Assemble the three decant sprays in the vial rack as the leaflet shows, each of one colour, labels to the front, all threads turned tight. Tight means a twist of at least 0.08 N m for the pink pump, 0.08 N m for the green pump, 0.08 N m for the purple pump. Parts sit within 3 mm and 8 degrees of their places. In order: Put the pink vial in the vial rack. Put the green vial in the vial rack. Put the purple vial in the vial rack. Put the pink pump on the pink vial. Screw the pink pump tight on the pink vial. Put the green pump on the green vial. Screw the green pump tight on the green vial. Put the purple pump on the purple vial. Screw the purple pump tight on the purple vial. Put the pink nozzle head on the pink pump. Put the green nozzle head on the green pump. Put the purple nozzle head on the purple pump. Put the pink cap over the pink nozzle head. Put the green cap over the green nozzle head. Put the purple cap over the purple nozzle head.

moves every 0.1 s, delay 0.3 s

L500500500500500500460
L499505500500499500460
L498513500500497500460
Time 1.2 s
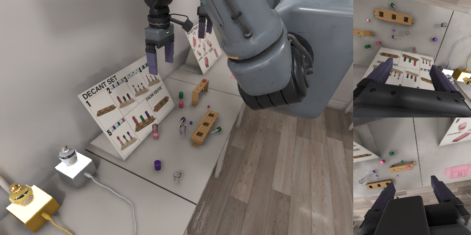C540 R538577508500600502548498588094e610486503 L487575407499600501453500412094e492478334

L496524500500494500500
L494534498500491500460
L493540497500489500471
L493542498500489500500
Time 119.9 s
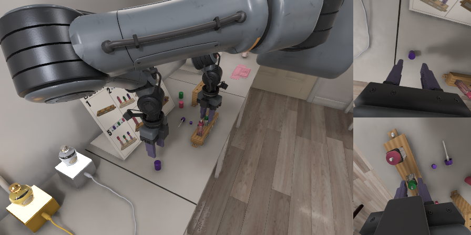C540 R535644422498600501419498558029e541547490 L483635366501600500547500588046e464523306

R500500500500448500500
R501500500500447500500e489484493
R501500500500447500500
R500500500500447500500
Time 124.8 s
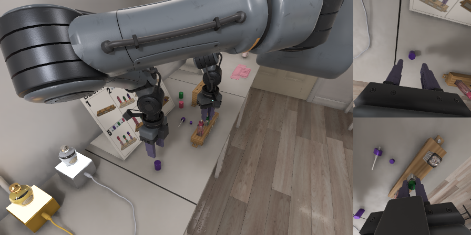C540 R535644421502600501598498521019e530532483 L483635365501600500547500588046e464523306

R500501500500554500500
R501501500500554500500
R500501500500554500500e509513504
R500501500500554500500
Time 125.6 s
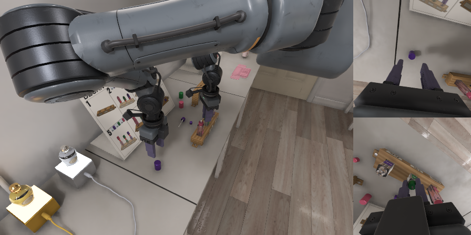C540 R535644421501600498514498401019e540545489 L483635366501600500547500588046e464523306

hold
hold
R500502501500507500500
R501502501500514500500
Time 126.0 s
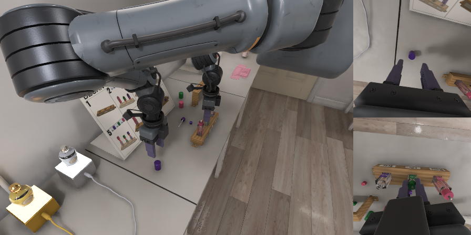C540 R535644421500600498476498403019e542549490 L483635366501600500547500588046e464523306

R501502501500516500500e501501500
R500502501500515500500e497497499
R500502501500509500500
hold
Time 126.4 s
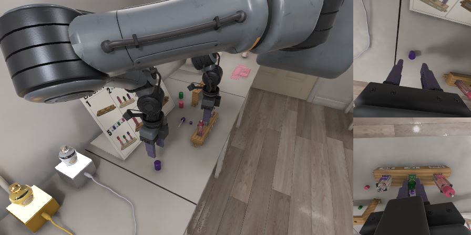C540 R535644421499600498464498407019e543550490 L483635365501600500547500588046e464523306

hold
hold
R501502501500500500515
R501502501500500500511
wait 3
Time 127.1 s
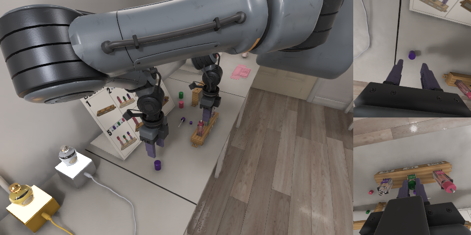C540 R535644421499600498454498411019e542549490 L483635365501600500547500588046e464523306

R500501500
hold
hold
hold
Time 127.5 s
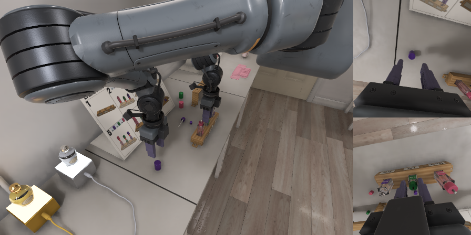C540 R535644422499600498453498412030e543549491 L483635365501600500547500588046e464523306

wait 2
R500497500
R500493500
R500489500e491485498
R500485500e487478497
R500481500
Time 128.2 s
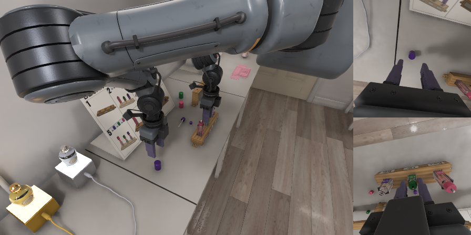C540 R535643421499600498454498411030e542549490 L483635365501600500547500588046e464523306

R500479501500499500500e499491503
R497481504499494503500e505493509
R494487506498490505500
R492494507498488506500
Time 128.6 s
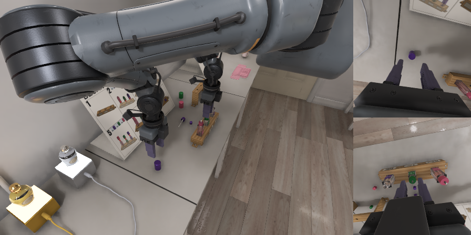C540 R535636422499600498454498411030e539542490 L483635365501600500547500588046e464523306

R491498506498487507500
R491501506497486508500
R491502507497486507500
R492503507498487507500
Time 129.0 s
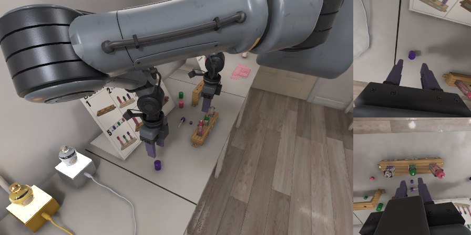C540 R532631424492600495468492405030e542539495 L483635365501600500547500588046e464523306

R491504506497487507500
R492504506497487507500
R493503507497487507500
R493503506497487507500
